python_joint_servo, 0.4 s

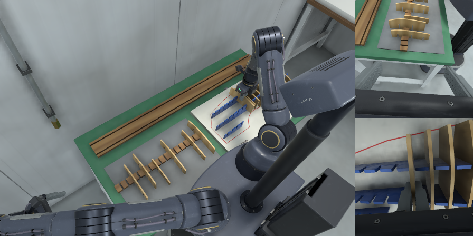R joints 2 39 -51 111 30 30 -60, 340 -441 82, 1 0 -100, -11 -99 0, 5. L joints 55 49 8 48 10 109 -142, 395 510 211, -9 -76 -64, -99 11 0, 110. Torso joints 507. Base. Camera -22 465 1191, 37 -42 -83, -69 -72 5
right.servo_j([0.034, 0.681, -0.884, 1.943, 0.528, 0.524, -1.050])
right.gripper.move(0.005)
left.servo_j([0.952, 0.854, 0.137, 0.836, 0.176, 1.904, -2.481])
left.gripper.move(0.110)
torso.move(0.507)
base.move(0.000, 0.000, 0.000)

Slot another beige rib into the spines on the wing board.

right.servo_j([0.064, 0.700, -0.852, 1.944, 0.546, 0.497, -1.064])
right.gripper.move(0.000)
